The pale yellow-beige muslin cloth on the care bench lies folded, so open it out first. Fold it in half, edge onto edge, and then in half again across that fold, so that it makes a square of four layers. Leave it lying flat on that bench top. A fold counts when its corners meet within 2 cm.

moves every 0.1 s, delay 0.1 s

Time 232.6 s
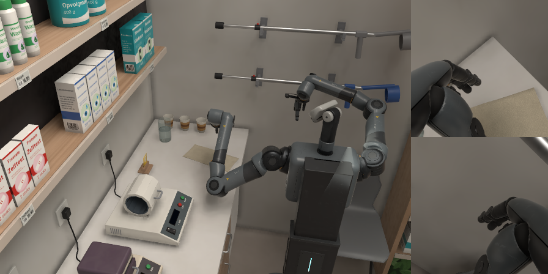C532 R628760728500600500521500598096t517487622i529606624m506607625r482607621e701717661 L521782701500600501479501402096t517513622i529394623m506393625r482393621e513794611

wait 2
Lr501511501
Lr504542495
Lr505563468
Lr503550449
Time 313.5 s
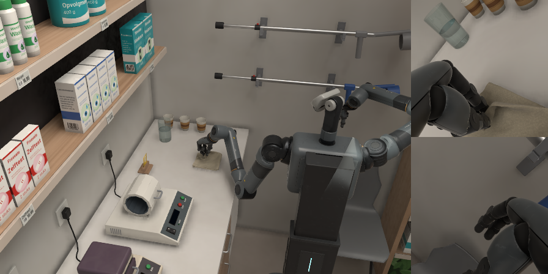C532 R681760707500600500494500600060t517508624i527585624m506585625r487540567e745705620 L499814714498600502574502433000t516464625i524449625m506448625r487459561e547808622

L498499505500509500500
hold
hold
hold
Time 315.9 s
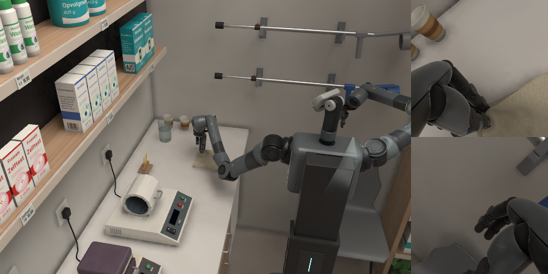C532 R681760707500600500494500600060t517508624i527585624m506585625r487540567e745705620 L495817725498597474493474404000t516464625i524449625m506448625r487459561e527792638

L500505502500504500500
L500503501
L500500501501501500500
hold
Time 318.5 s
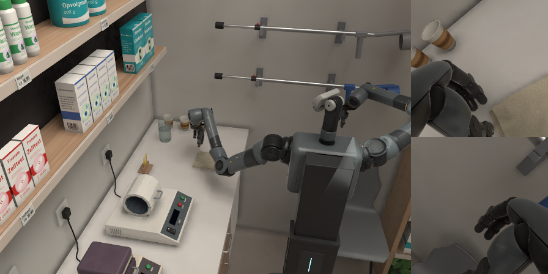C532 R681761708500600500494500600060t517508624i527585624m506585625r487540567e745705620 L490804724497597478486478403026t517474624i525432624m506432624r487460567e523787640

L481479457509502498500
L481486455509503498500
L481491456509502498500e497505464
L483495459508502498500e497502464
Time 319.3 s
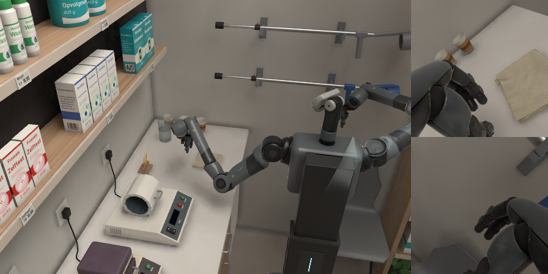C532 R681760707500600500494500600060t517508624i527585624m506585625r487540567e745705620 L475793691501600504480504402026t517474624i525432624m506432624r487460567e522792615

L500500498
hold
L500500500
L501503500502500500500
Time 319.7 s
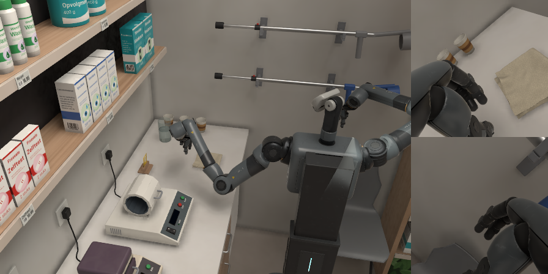C532 R681760707500600500494500600060t517508624i527585624m506585625r487540567e745705620 L474793689501600505480506402026t517474624i525432624m506432624r487460567e521792613

L504509501508501502500
L507513501514501503500
L508515500516501504500
L507515500516501504500
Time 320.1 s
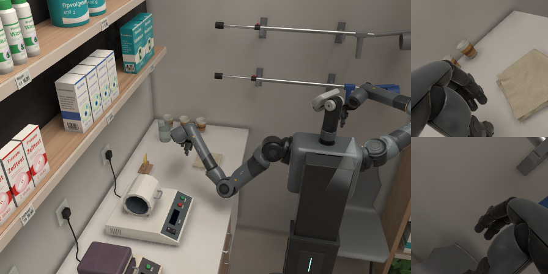C532 R681760708500600500494500600060t517508624i527585624m506585625r487540567e745705620 L476796690499599517478516404026t517474624i525432624m506432624r487460567e527796611

L507515500515502504500
L507516501515502504500
L507516501516501504500
L507516501516501503500
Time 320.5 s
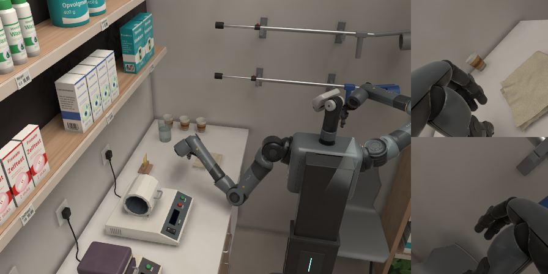C532 R681760707500600500494500600060t517508624i527585624m506585625r487540567e745705620 L479803691493592539475537410026t517474624i525432624m506432624r487460567e539805607

L508516500515502503500
L507517500515502504500
L507516501515501504500
L506513501513501503500
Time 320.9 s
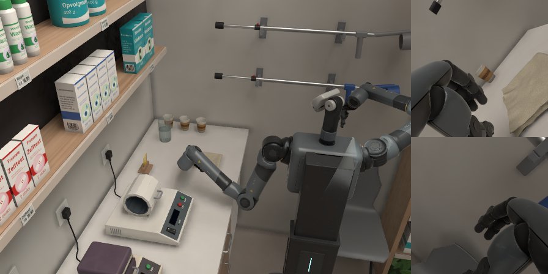C532 R681760707500600500494500600060t517508624i527585624m506585625r487540567e745705620 L482809692490579560470555422026t517474624i525432624m506432624r487460567e551810607

L503507501
hold
hold
hold
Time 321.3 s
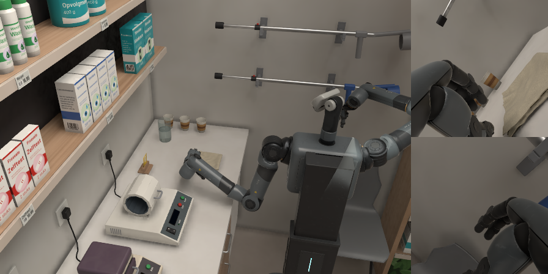C532 R681760707500600500494500600060t517508624i527585624m506585625r487540567e745705620 L483812693488571569468563429026t517474624i525432624m506432624r487460567e555811607

Le495497489
Le488492473
L500500499e484488465
Le482485465
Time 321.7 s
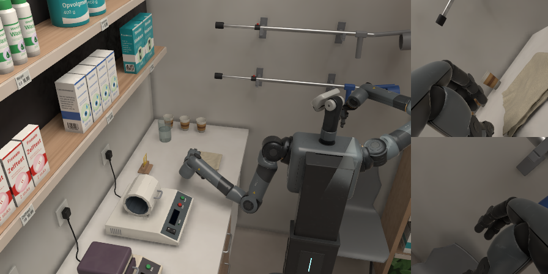C532 R681760708500600500494500600060t517508624i527585624m506585625r487540567e745705620 L483812693488572569468563429026t517474624i525432624m506432624r487460567e553810602

L499500499e481482466
Le480480468
Le480478471
Le480476474
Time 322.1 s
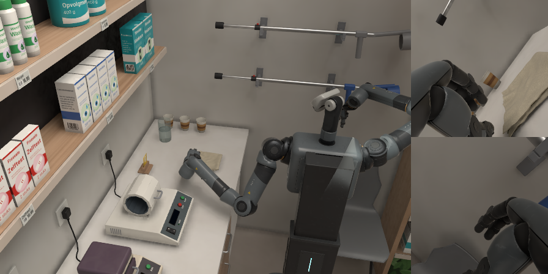C532 R681761707500600500494500600060t517508624i527585624m506585625r487540567e745705620 L483812693489572569468563429026t517474624i525432624m506432624r487460567e545802587

L502493500t500505500i501494500m500495500e483478479
L506483502500499499500t500511500i501489500m500489500e490485485
L512473506499498498500t500516500i501485500m500485500
L517466509498497497500t500518500i502483500m500483500
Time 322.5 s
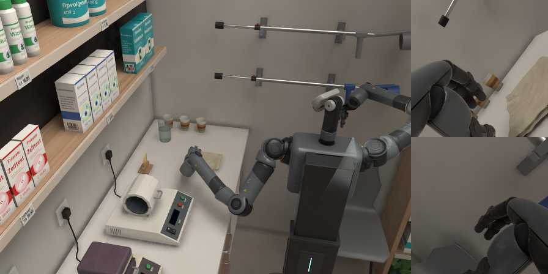C532 R681760707500600500494500600060t517508624i527585624m506585625r487540567e745705620 L485808694489572568469563429041t517482624i526424624m506424624r487460567e538793577

L523463510498497497500t500517500i502484500m500483500
L530463512498497497500i501489500m500489500
L534465513498496497500
L537468514498496497500e497495498
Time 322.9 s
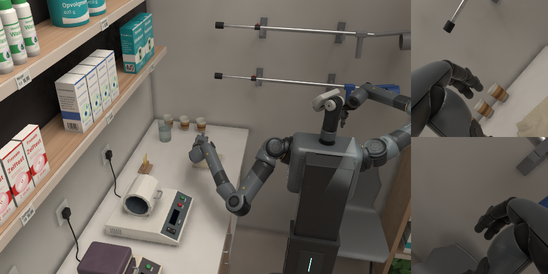C532 R681760707500600500494500600060t517508624i527585624m506585625r487540567e745705620 L496792698489575565476561425078t517500624i528406625m506406624r487460567e534787572

L540472515498497497500e500505506
L543475516498497497500e502513514
L536478514498496498500e485487502
L527484510499496498500e460440485
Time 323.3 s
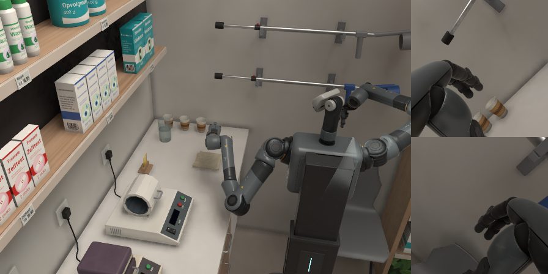C532 R681760707500600500494500600060t517508624i527585624m506585625r487540567e745705620 L514780704489578562483560422080t517501624i528405625m506405624r487460567e534788574

L525490508499498498500e456426486
L526493507499500498500e468442499
L527493509499499498500e476457509
L530493512499498498500e477460516
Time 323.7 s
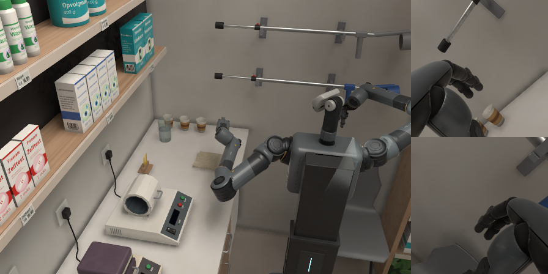C532 R681760707500600500494500600060t517508624i527585624m506585625r487540567e745705620 L525775707488580559487558420080t517501624i528405625m506405624r487460567e518763571

L529495511500498498500e481467519
L523497508500499498500e486475517
L512498504500499498500e492485511
hold
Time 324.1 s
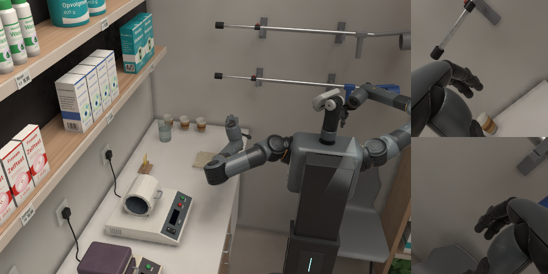C532 R681761708500600500494500600060t517508624i527585624m506585625r487540567e745705620 L536773712489581558490557419080t517501624i528405625m506405624r487460567e509748578

L500500500
hold
hold
hold
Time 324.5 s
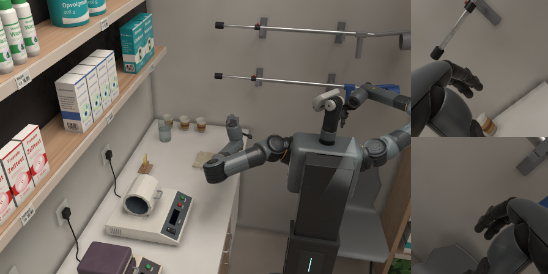C532 R681760707500600500494500600060t517508624i527585624m506585625r487540567e745705620 L537773712489580558491558419080t517501624i528405625m506405624r487460567e509747580

hold
hold
hold
hold
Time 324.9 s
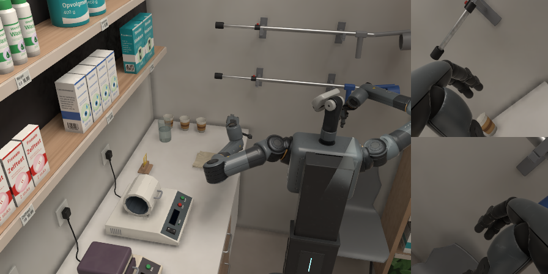C532 R681760707500600500494500600060t517508624i527585624m506585625r487540567e745705620 L537773712489580558491558419080t517501624i528405625m506405624r487460567e509747580

hold
hold
hold
hold
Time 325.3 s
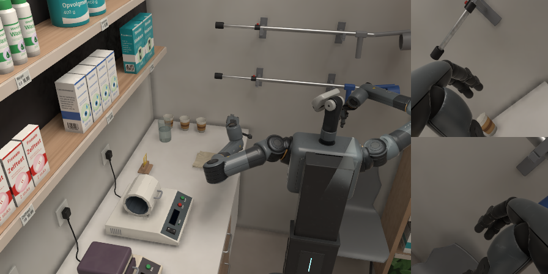C532 R681760707500600500494500600060t517508624i527585624m506585625r487540567e745705620 L537773712489580558491558419080t517501624i528405625m506405624r487460567e509747580

done
